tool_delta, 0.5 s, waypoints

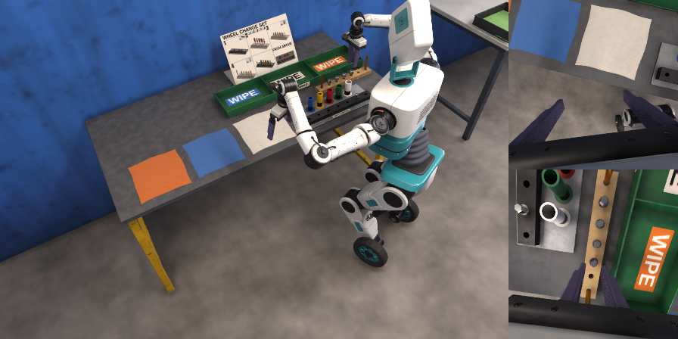R 434 1339 1893, 0 100 -1, -47 1 88, 33. L 10 1245 1310, -16 98 13, 64 0 76, 128. Base. Camera 2264, -6 76 65, 100 8 0

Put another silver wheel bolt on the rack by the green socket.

R500502550499500500500 L500500500
